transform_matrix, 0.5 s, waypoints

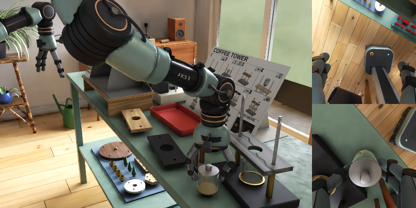R 324 -547 60, 0 0 -100, -42 91 0, 45, tips 0 -31 145, 12 32 146, -12 31 147. L 390 238 193, 0 0 -100, 0 -100 0, 126, tips 0 75 145, 12 -74 147, -12 -74 147. Base. Camera -308 -890 525, 72 59 -36, 63 -77 0
right matrix: -0.908 -0.419 -0.004 0.324 -0.419 0.908 0.000 -0.547 0.004 0.001 -1.000 0.060; gripper: 0.045; thumb: 0.000 -0.031 0.145; index: 0.012 0.032 0.146; middle: -0.012 0.031 0.147
left matrix: 1.000 0.000 -0.002 0.390 0.000 -1.000 0.002 0.238 -0.002 -0.002 -1.000 0.193; gripper: 0.126; thumb: 0.000 0.075 0.145; index: 0.012 -0.074 0.147; middle: -0.012 -0.074 0.147
base: 0.000 0.000 0.000

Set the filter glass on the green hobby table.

right matrix: -0.908 -0.418 -0.005 0.324 -0.418 0.908 -0.001 -0.547 0.005 0.001 -1.000 0.059; gripper: 0.052; thumb: 0.000 -0.035 0.145; index: 0.012 0.036 0.146; middle: -0.012 0.035 0.147
left matrix: 1.000 0.000 -0.003 0.390 0.000 -1.000 0.003 0.238 -0.003 -0.003 -1.000 0.193
